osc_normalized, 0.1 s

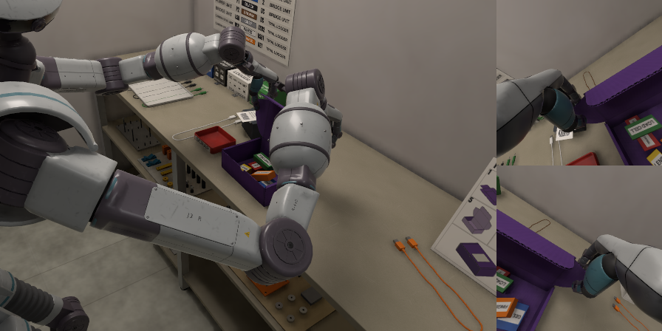R 838 -151 1039, 1 0 -100, 100 -1 1, 19, tips 21 37 153, 30 80 155, 6 72 155. L 848 149 1039, 1 -1 -100, -100 3 -1, 18, tips 21 -37 153, 29 -75 155, 6 -76 154. Base. Camera 11 -875 1697, 50 65 -57, 81 -58 6

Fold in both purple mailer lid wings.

[-0.008, 0.001, -0.001, 0.010, 0.010, -0.056, 0.85, 0.000, 0.009, 0.000, 0.000, -0.020, 0.004, 0.000, -0.011, 0.001, -0.009, 0.001, -0.001, -0.009, 0.010, 0.062, 0.85, 0.000, -0.009, 0.000, 0.000, 0.011, 0.000, 0.000, 0.010, 0.000, 0.000, 0.000, 0.000]
